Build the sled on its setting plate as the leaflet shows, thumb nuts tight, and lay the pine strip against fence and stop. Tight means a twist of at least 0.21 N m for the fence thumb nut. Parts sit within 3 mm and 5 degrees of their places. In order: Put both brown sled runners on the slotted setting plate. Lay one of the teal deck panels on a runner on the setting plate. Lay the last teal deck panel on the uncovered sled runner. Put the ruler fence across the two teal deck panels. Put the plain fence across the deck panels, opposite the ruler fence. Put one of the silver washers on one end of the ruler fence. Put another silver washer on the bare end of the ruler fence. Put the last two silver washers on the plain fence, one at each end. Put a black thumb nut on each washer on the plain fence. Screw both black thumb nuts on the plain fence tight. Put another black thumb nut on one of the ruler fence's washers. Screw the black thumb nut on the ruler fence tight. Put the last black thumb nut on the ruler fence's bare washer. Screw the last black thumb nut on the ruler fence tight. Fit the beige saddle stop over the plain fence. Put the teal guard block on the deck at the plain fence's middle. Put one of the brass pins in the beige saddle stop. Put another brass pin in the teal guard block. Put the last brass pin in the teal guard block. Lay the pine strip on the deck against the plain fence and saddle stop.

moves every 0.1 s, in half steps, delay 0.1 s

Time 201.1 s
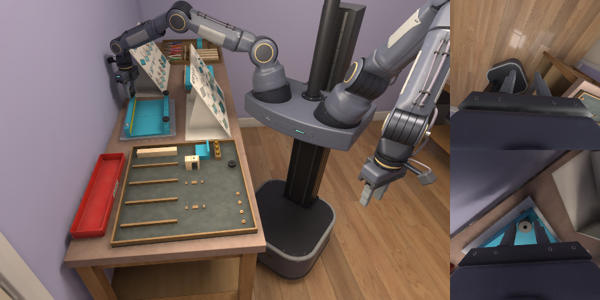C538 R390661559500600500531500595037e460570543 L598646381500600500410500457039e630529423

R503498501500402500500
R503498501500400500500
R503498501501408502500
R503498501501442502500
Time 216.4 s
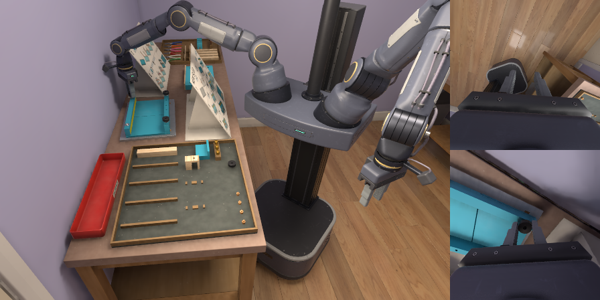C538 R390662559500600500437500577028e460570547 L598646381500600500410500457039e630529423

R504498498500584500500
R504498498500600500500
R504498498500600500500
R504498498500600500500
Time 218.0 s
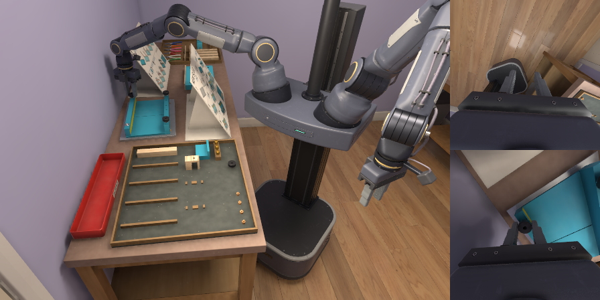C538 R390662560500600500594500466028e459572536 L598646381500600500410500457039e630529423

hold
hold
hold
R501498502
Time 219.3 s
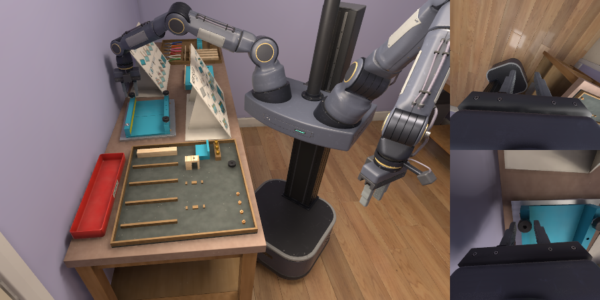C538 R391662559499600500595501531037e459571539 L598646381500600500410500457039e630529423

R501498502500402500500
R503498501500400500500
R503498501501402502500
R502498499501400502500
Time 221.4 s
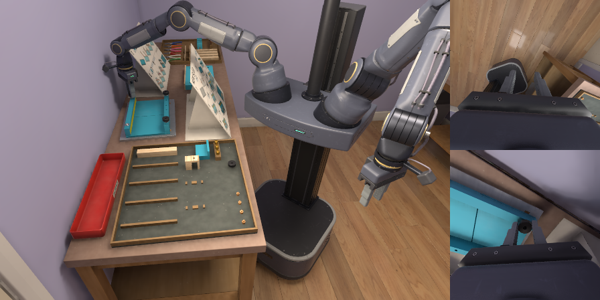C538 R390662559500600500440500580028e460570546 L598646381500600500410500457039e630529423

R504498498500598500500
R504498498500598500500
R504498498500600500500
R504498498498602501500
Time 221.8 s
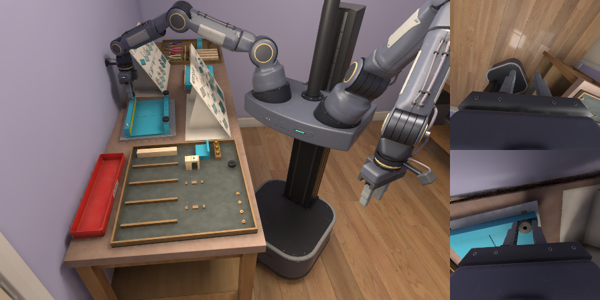C538 R390662560500600500507500600028e460570543 L598646381500600500410500457039e630529423

R504498498498602501500
R504500498500602500500
R504500498498600501500
R503500496498602501500
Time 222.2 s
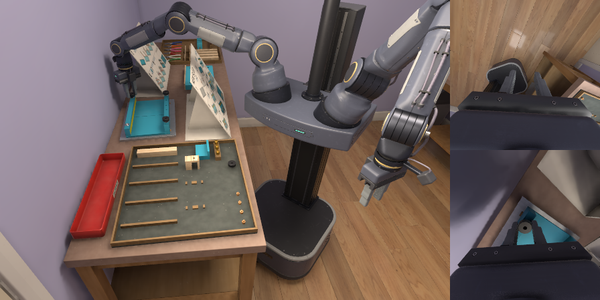C538 R390662560500600500573500568028e459571540 L598646381500600500410500457039e630529423

R503500496498602501500
R503500496498602501500
R503500496498602501500
R503500496498592501514
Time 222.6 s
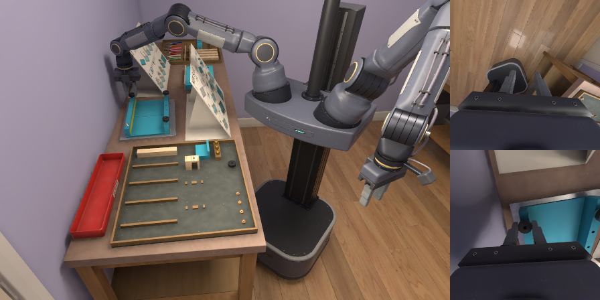C538 R390662560500600501600500499028e459572537 L598646381500600500410500457039e630529423

R503500496498558501509
R501500497498522501500
hold
hold
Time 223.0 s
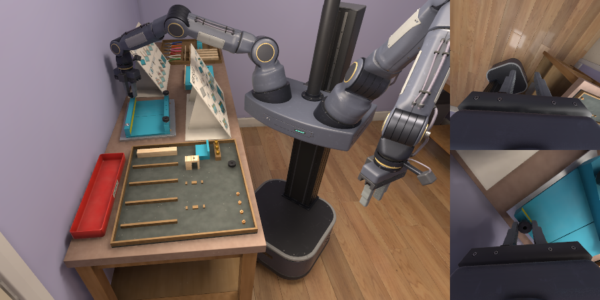C538 R390662560500600500593500464033e458573535 L598646381500600500410500457039e630529423

hold
R503496501
hold
hold
hold
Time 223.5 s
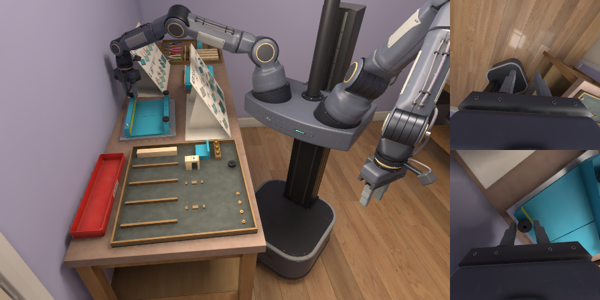C538 R390662559500600500593500464037e458572535 L598646381500600500410500456039e630529423

R503498501500458500500
R503498501500416500500
R501498502501400502500
R503498501501404502500
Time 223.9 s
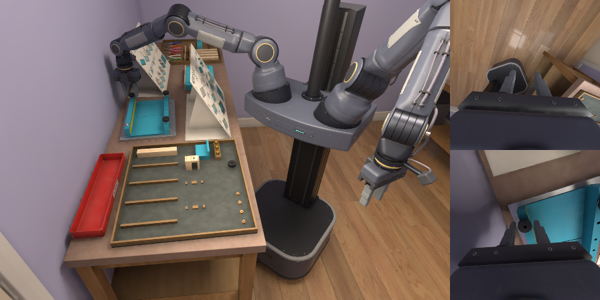C538 R390662559500600500600500503037e459572537 L598646381500600500410500457039e630529423

R503496501500400500500
R503496501500400500500
R503498501500400500500
R503498501500402500500
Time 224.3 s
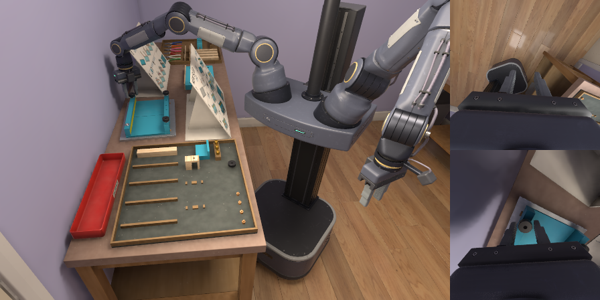C538 R390662559500600500571500570037e459571540 L598646381500600500410500457039e630529423

R501498502501400502500
R503498501501402502500
R502498499500400500500
R503498501500402500500
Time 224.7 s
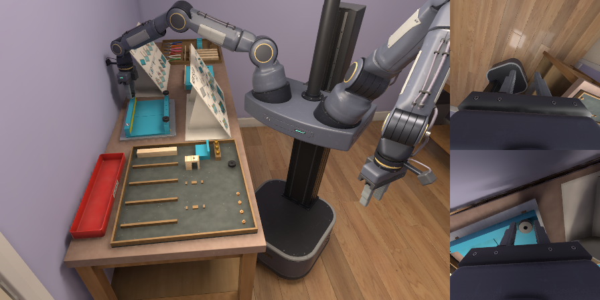C538 R390662559499600500504500600037e460570543 L598646381500600500410500457039e630529423

R503498501500402500500
R503498501500406500500
R503498501500442500500
R502498499501478502500
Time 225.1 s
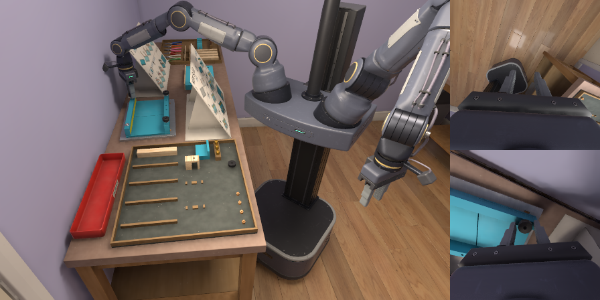C538 R390662559500600499440501580037e460570547 L598646381500600500410500457039e630529423

hold
R502498499500500500483
R503498501
hold
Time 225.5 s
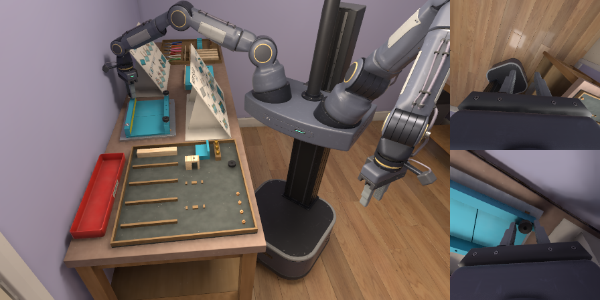C538 R390662559500600500437500577037e460570547 L598646381500600500410500457039e630529423

hold
hold
hold
hold
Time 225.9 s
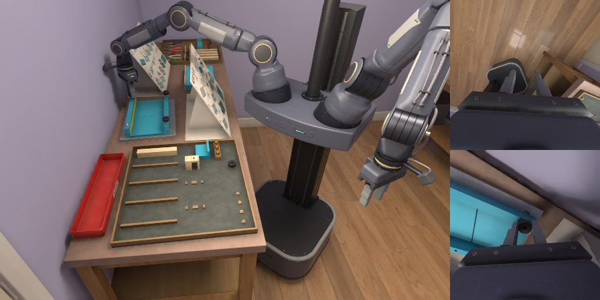C538 R390662559500600500437500578028e460570547 L598646381500600500410500457039e630529423

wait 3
R504498498
hold
hold
R504498498500542500500
R504498498500584500500
R504498498500598500500
R503498496500602500500
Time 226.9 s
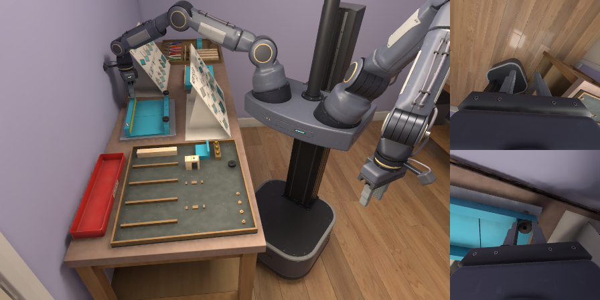C538 R390662560500600500462500593028e460570546 L598646381500600500410500457039e630529423

R503498496500602500500
R504498496500600500500
R504498496498600501500
R504498496498600501500
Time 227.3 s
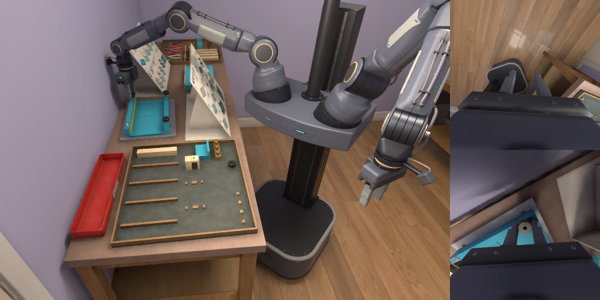C538 R390662560500600500536500593028e460570542 L598646381500600500410500457039e630529423

R504498496497600499500
R504498496497602499500
R503498496498600501500e495508476
R503498496498600501500
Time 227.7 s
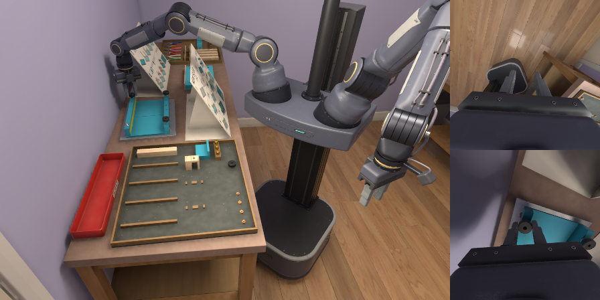C538 R390662560500600500590500545028e459571539 L598646381500600500410500457039e630529423

R502498495498602501500
R502498495498596501514
R502498495498562501509
hold
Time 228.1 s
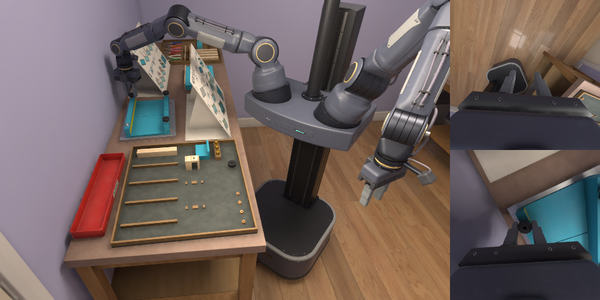C538 R390662560500600500597500474028e458573535 L598646381500600500410500457039e630529423

hold
hold
hold
hold
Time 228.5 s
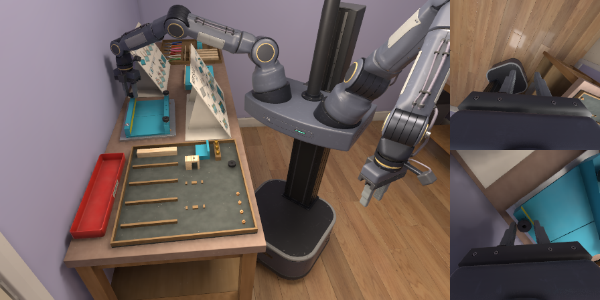C538 R390662559500600500594500465037e458573535 L598646381500600500410500456039e630529423

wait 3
R502498504
hold
R503498501
hold
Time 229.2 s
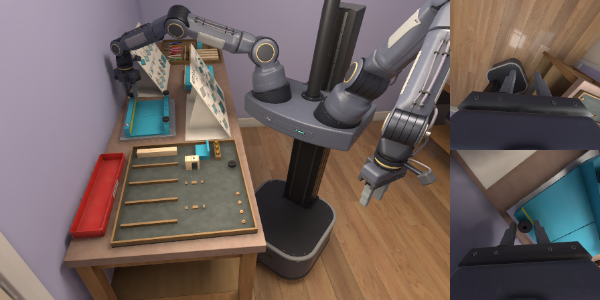C538 R390662559500600500594500465037e458573535 L598646381500600500410500457039e630529423

hold
R503498501500460500500
R503498501500418500500
R503498501500402500500
R503496501500400500500
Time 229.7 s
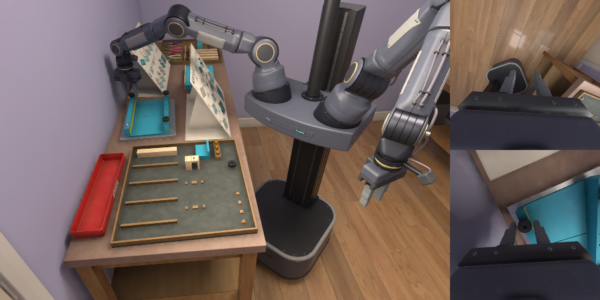C538 R390662559500600500600500493037e459572536 L598646381500600500410500457039e630529423

R502496499501400502500
R500498500501402502500
R503500501500400500500
R503498501500402500500
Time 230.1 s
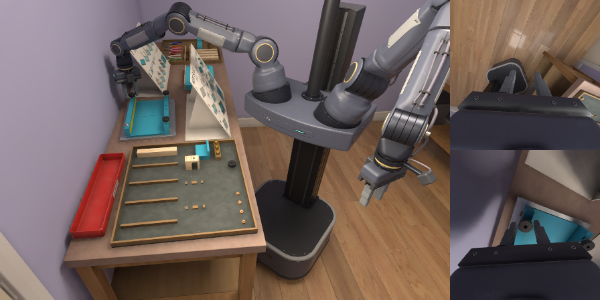C538 R390662559500600500577500564037e459571539 L598646381500600500410500457039e630529423

R503496501500402500500
R503496501500400500500
R503498501500400500500
R503498501501402502500
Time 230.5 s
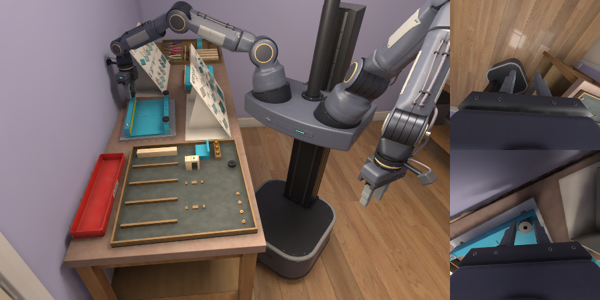C538 R390662559500600500513500599037e460570543 L598646381500600500410500457039e630529423

R503498501501400502500
R502498499500406500500
R500498500500444500500
R503498501500478500500
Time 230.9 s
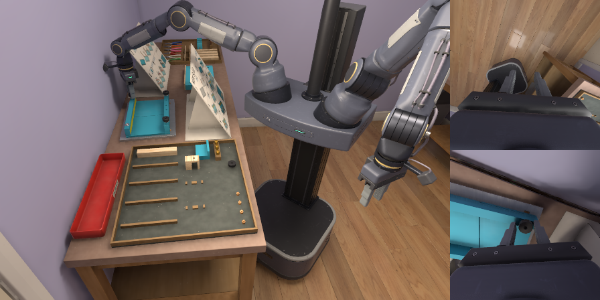C538 R390662559500600500444500583037e460570546 L598646381500600500410500457039e630529423

hold
R503498501500500500483
hold
hold
hold
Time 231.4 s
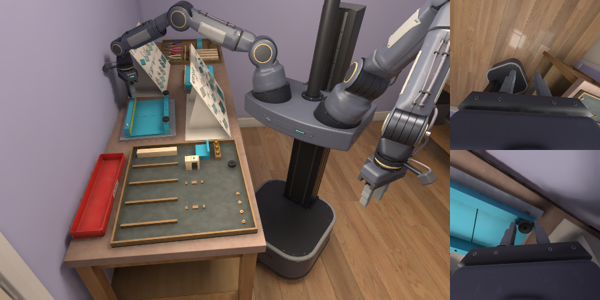C538 R390662559500600500437500577037e460570547 L598646381500600500410500457039e630529423

hold
hold
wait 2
R504498498500542500500
R504498498500584500500
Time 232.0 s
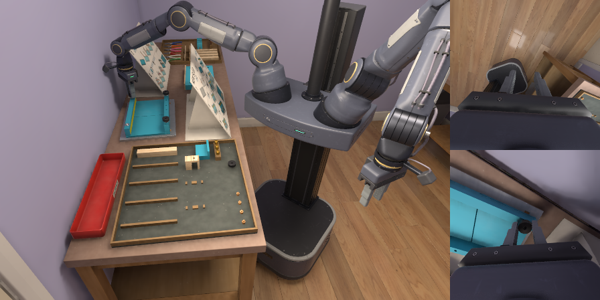C538 R390662559500600500437500577028e460570547 L598646381500600500410500457039e630529423

R504498498500600500500
R504498498500600500500
R504498498500598500500
R504498498498600501500
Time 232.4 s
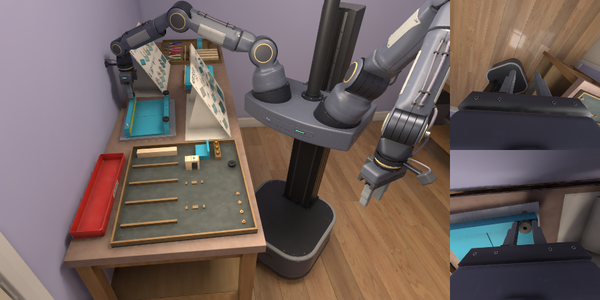C538 R390662560500600500499500600028e460570544 L598646381500600500410500457039e630529423

R504498498498602501500
R504498498500602500500
R503498496498602501500
R503498496498600501500
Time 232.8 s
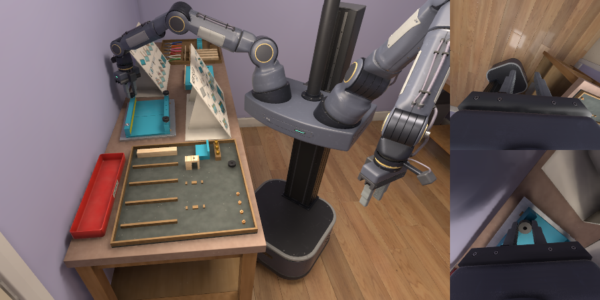C538 R390662560500600501567500574028e459571540 L598646381500600500410500457039e630529423

R503498496498600501500
R503498496498602501500
R503498496498600501500
R503498496498594501515
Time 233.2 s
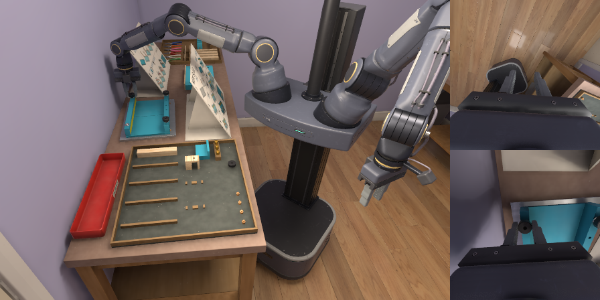C538 R390662560500600501600500508028e459572537 L598646381500600500410500457039e630529423

R503498496498560501509
hold
R501498497
hold
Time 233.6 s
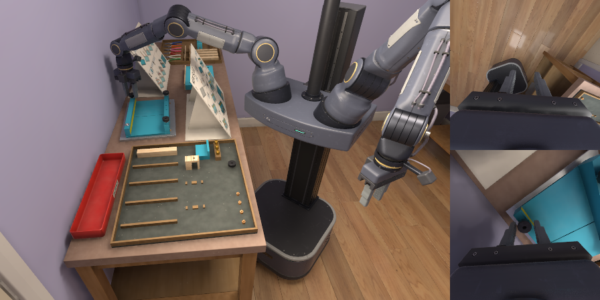C538 R391663559500600500593500464043e458572536 L598646381500600500410500456039e630529423

hold
hold
hold
hold
R503498501500460500500
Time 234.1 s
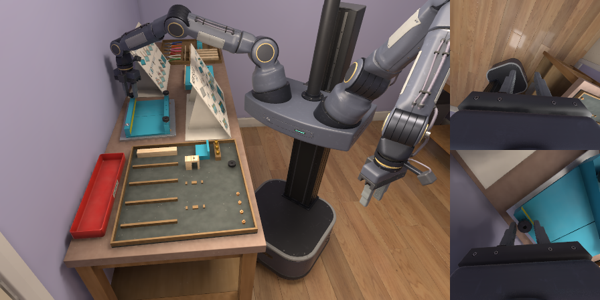C538 R390663559500600500593500465037e458573536 L598646381500600500410500457039e630529423

R503498501500418500500
R503498501500402500500
R503496501501400502500
R502496499501400502500
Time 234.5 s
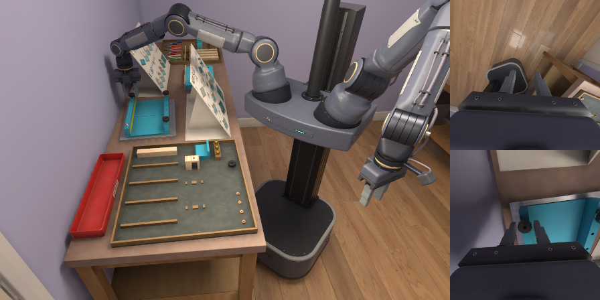C538 R390663559500600500598500522037e459572538 L598646381500600500410500457039e630529423

R503498501500402500500e501500506
R501498502500398500500
R502498499500400500500
R502498499500400500500
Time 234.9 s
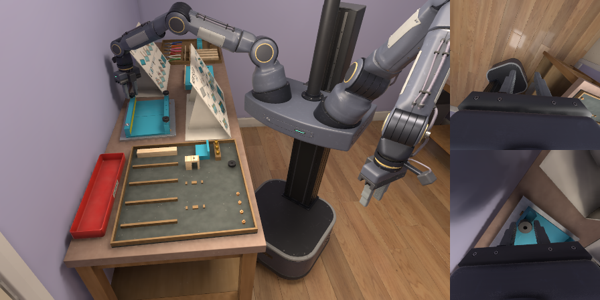C538 R390663559500600500556500583037e459571540 L598646381500600500410500457039e630529423

R503498501500402500500
R503498501500400500500
R503498501501400502500
R503498501501402502500
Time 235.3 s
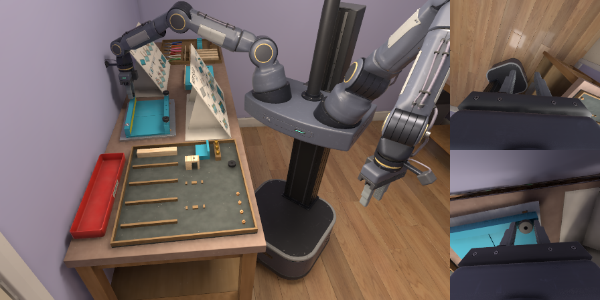C538 R390663559500600500485500599037e460571544 L598646381500600500410500457039e630529423

R503498501500410500500
R503498501500440500500
R503498501500478500500
hold
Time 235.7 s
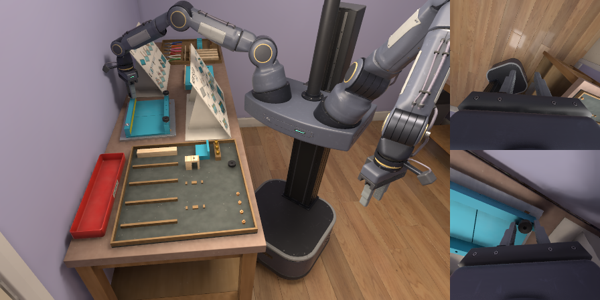C538 R390663559500600500437500578037e460570547 L598646381500600500410500457039e630529423

R502498499500500500483
hold
hold
hold
hold
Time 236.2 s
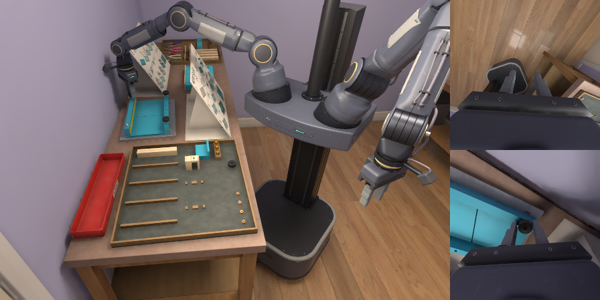C538 R390663559500600500437500577029e460570546 L598646381500600500410500457039e630529423

hold
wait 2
R504498498500542500500
R504498498500584500500
R504498498500598500500
